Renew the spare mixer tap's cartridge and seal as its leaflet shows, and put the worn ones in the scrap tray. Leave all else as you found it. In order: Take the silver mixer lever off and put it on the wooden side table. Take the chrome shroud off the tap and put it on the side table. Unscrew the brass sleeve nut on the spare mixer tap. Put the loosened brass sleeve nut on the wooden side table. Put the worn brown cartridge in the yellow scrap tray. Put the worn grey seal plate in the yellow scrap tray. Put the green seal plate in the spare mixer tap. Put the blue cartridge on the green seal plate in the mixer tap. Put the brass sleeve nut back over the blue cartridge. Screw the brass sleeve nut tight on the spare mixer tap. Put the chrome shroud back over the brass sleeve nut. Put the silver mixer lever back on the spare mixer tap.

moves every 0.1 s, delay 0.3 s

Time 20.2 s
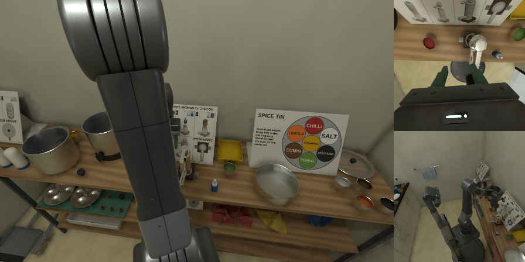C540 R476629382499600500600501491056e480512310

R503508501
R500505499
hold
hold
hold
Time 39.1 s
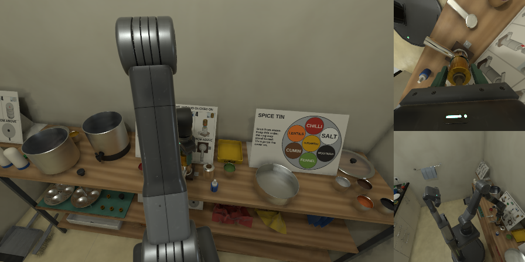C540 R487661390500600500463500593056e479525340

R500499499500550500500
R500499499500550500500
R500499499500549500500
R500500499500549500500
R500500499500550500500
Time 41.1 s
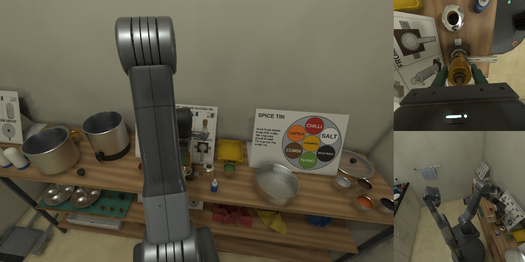C540 R487661390500600500469500405056e478525340

R500500499500500500460
R500499499500500500460
R500499499500500500460
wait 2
R500499500500500500490
R500499500501496500490
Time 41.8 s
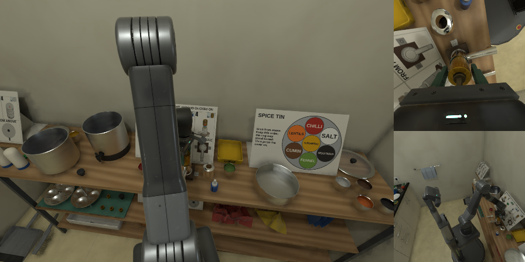C540 R487661390500600499461500408056e479525340

R500499500501478500490
R500499499500460500500
R500499499500452500500
R500499499500450500500
R500499500500450500500
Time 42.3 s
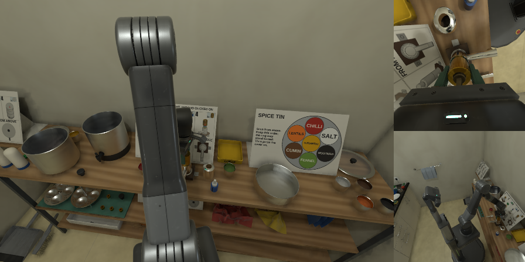C540 R487661390500600500484500401046e479525340

R500499500500450500500
R500499500500450500500
R500499500500450500500
R500499500500450500500
R500499500500450500500
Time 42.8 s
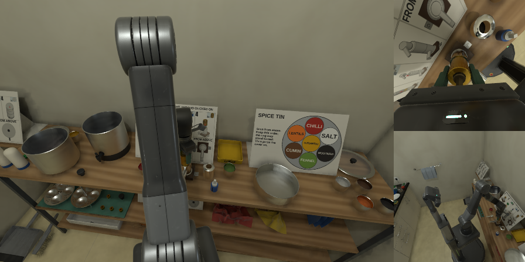C540 R487661390500600500571500430046e478525340

R500499500500450500500
R500499500500450500500
R500499500500450500500
R500499500500450500500
R500499500500450500500
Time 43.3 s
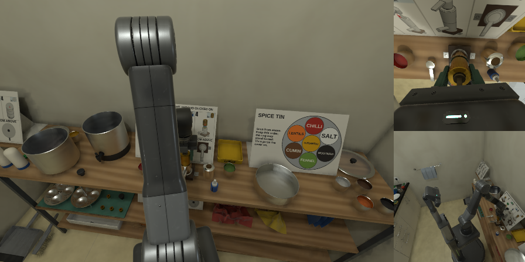C540 R487660390500600500598500519046e479525340

R500499500500450500500
R500499499500450500500
R500499499500450500500
R500499499500450500500
R500499499500450500500
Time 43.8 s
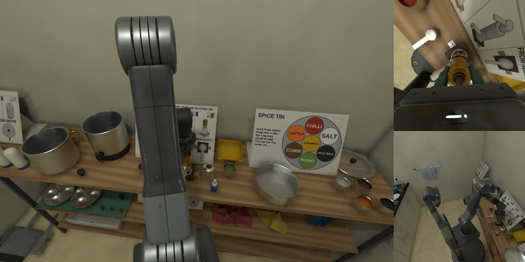C540 R487660390500600500549500587046e479525340

R500499499500450500500
R500499499500450500500
R500499499500450500500
R500499499500450500500
R500499499500450500500
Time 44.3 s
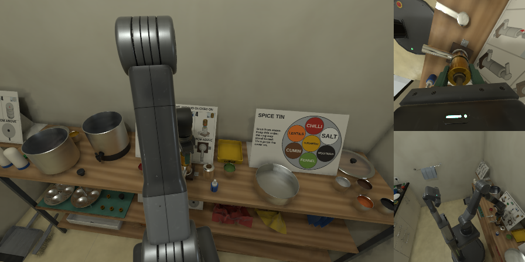C540 R487660390500600500448500585046e479525340

R500499499500454500500
R500499499500472500500
R500499499500490500500
hold
hold
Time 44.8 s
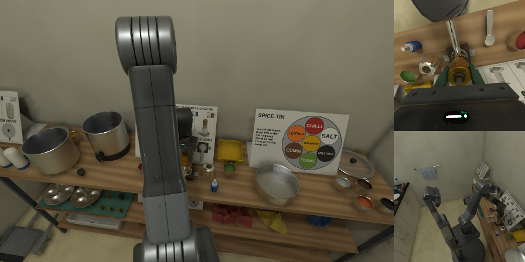C540 R487660390500600500401500513046e479525340

R500499499500500500515
R500499499500500500510
hold
hold
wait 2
R500500499500504500500
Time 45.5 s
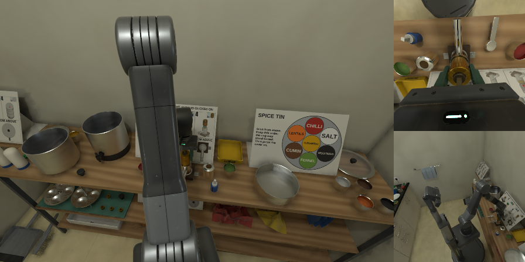C540 R487660390500600500400500509056e479525340

R500500499500522500500
R500500499500540500500
R500499499500548500500
R500499499500550500500
R500499500500550499500
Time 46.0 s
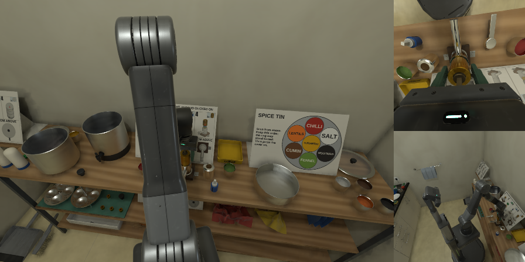C540 R487660390500600500405500532056e479525340

R500499499500550499500
R500500499500550500500
R500500499500550500500
R500499499500550500500
R500499499500550500500
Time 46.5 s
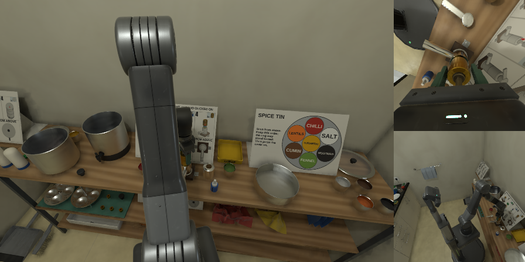C540 R487660390500600500472500596056e479525340

R500499499500550500500
R500500499500549500500
R500500499500549500500
R500499499500550500500
R500499499500550500500
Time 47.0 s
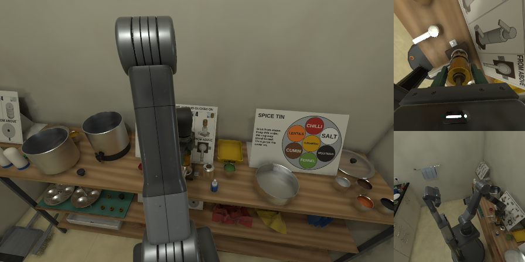C540 R487660390500600500563500578056e479525340

R500499499500550500500
R500499499500550500500
R500499499500550500500
R500500499500550500500
R500500499500550500500
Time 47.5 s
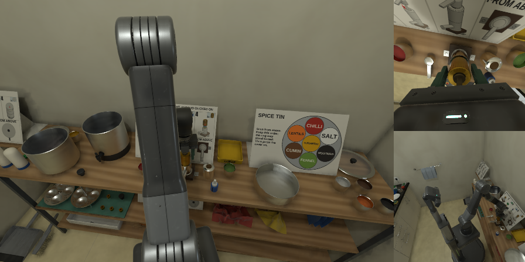C540 R487660390500600500600500493056e479525340

R500499499500550500500
R500499499500550500500
R500499499500550500500
R500500499500550499500
R500500500500549499500
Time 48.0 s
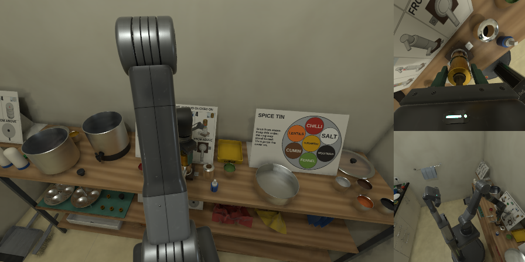C540 R487660390500600500551500414056e479525340

R499499499501546500500
R500499499501529500500
hold
R500500499500501500500
R500499499500500500460
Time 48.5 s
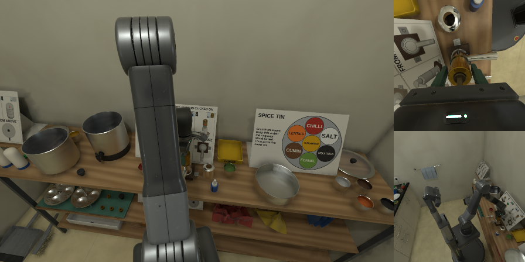C540 R487660390500600500465500406056e478525340

R500499499500500500460
R500499499500500500460
hold
R500500499500500500460
R500500499500500500490
R500500499500496500490
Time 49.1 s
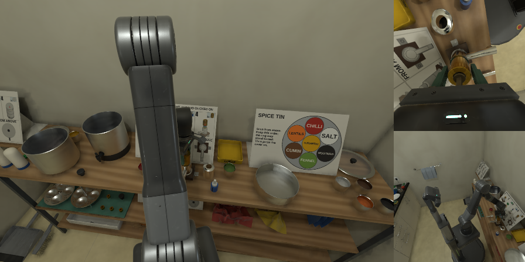C540 R487660390500600500461500408046e478525340

R500500499500478500490
R500500499500459500500
R500500499500452500500
R500500499500451500500
R500500500500450500500
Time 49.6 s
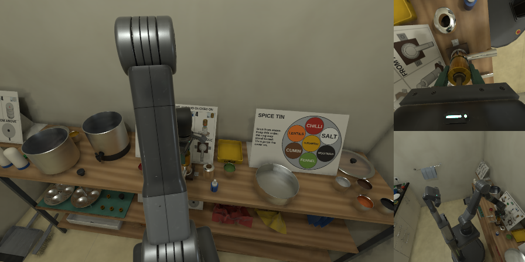C540 R487660390500600500484500401046e478525340

R500499500500450500500
R500499500500450500500
R500499500500450500500
R500499500500450500500
R500499500500450500500
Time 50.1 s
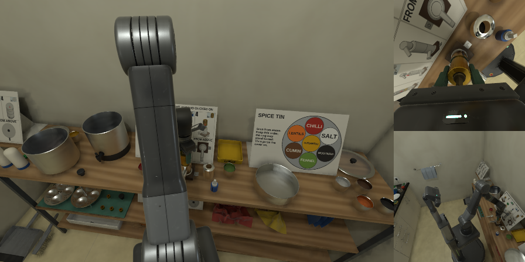C540 R487660390500600500571500430046e478524340

R500499500500450500500
R500499500500450500500
R500500500500450500500
R500500500500450500500
R500500500500450500500
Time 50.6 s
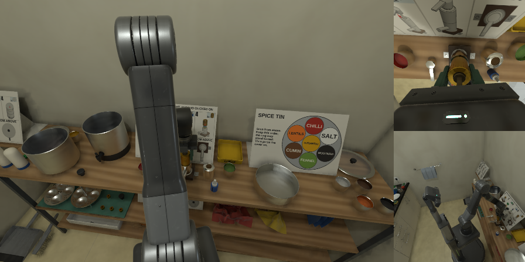C540 R487660390500600500598500519046e479524340

R500500500500450500500
R499500500500450500500
R499500500500450500500
R499500500500450500500
R499500499500450500500
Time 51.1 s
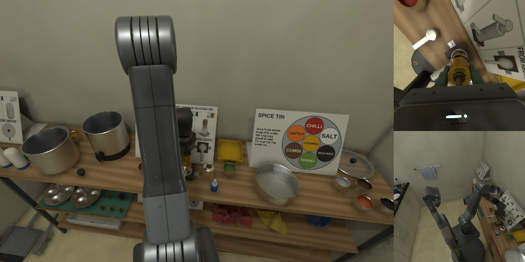C540 R488660390500600500540500591046e479524340

R500500499500450500500
R500500499500450500500
R500500499500450500500
R499500499500450500500
R499500499500450500500
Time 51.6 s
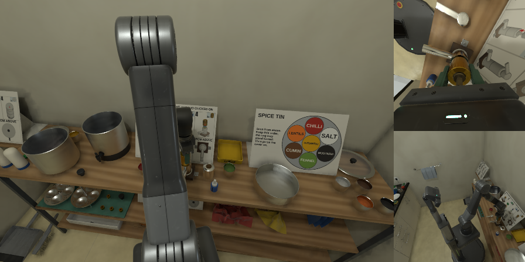C540 R488660390500600500448500585046e479524340

R500500499500454500500
R500500499500471500500
hold
hold
hold
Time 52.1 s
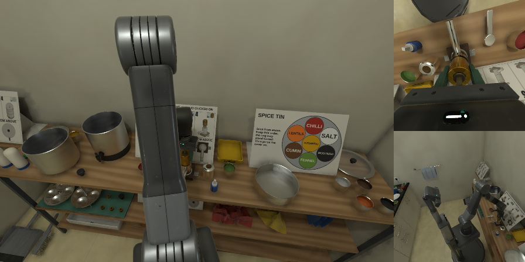C540 R487660390500600500401500513046e479524340

R500500499500500500514
R500500499500500500510
hold
hold
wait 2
R500499499501512500500
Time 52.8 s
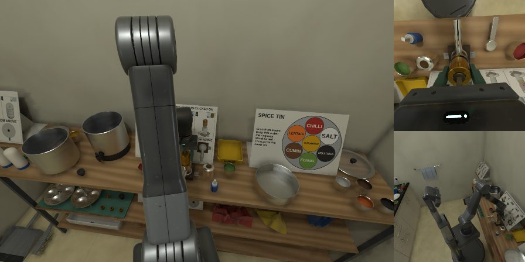C540 R487660390500600500400500509056e479525340

R500499499500532500500
R500499499500545500500
R500499500500549500500
R500499499500550500500
R500500499500550499500
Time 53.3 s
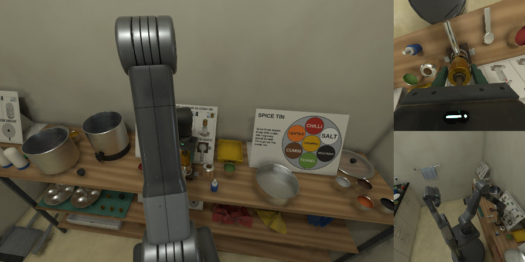C540 R487660390500600500409500540056e479524340

R500500499500550499500
R500499499500550500500
R500499499500550500500
R500499499500550500500
R500500499500550500500
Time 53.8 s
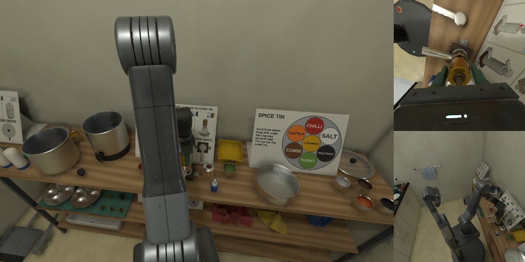C540 R487660390500600500481500598056e479525340

R500500499500550500500
R500499499500550500500
R500499499500550500500
R500499499500550500500
R500500499500549500500
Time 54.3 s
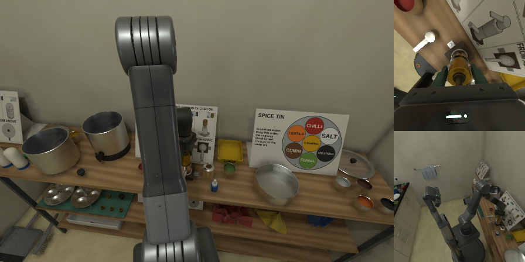C540 R487660390500600500577500564056e479524340

R500500499500549500500
R500499499500550500500
R500499499500550500500
R500499499500550500500
R500500499500550500500
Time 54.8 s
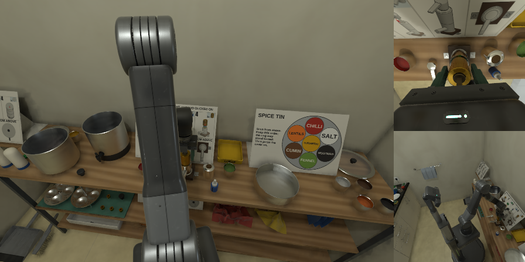C540 R487660390500600499597500474056e479524340

R500499499500550499500
R500499499500550499500
R499499499501550500500
R500500499501550500500
R500500499500550500500
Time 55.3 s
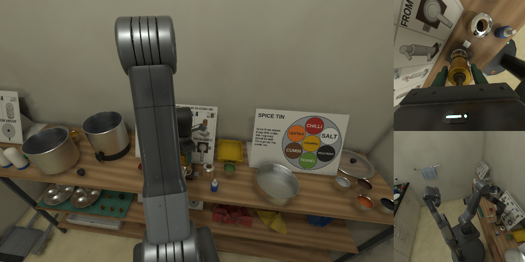C540 R487660390500600499534499406056e479524340

R500500499500538500500
R500499500500518500500
hold
hold
R500499499501499500460
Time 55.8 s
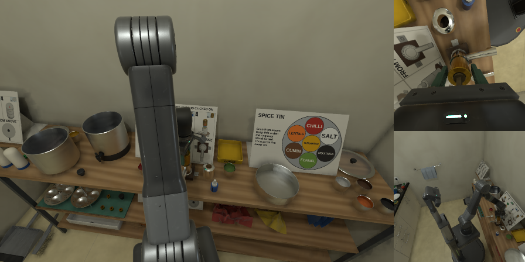C540 R487660390500600499461500408056e479525340

R500499499501499500460
R500500499500500500460
R500500499
R500499499500500500460
R500499499500500500490
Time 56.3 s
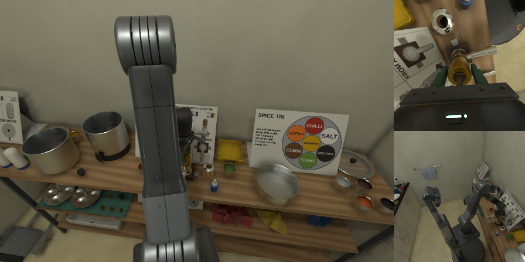C540 R487660390500600500462500408046e479524340

R500499499500488500490
R500499499500468500490
R500499499500455500500
R500499499500451500500
R500499500500450500500
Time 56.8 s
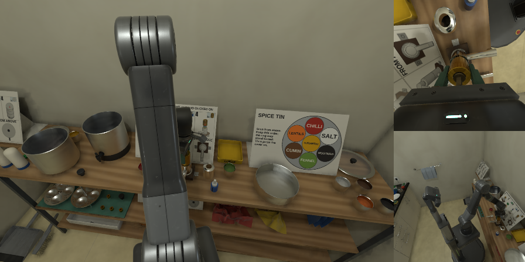C540 R487660390500600500484500401046e479524340

R500499500500450500500
R500498500500450500500
R500498500500450500500
R500498500500451500500
R500498500500451500500
